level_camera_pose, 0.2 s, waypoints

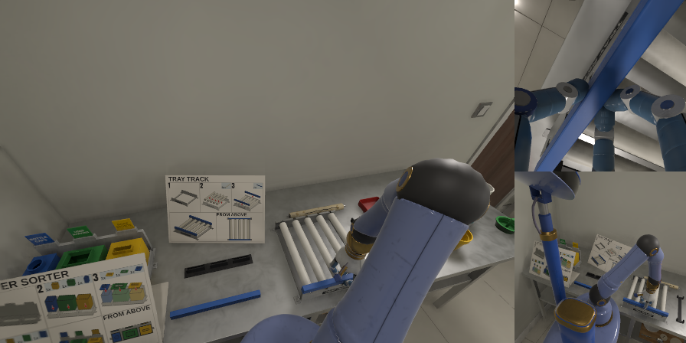R 297 739 362, 0 100 -2, -26 1 97, 10, tips 0 -19 146, 5 8 142, -5 8 142. Base. Camera 827, 0 61 79, 100 0 0
R574685340500600498474501597010t500500500i500500500m500500500 B500500500

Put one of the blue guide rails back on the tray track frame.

R574685341501600498476503597000t500524486i483485485m517485486
